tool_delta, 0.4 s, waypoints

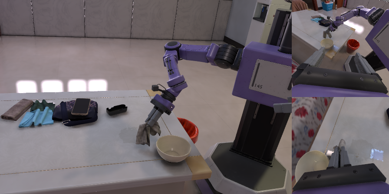R 73 616 983, -52 75 -41, -61 0 79, 9. L 490 364 754, -57 48 67, 76 2 64, 94. Camera 742, 4 45 89, 100 -9 0

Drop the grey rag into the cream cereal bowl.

R518418447514494482495 L500500500
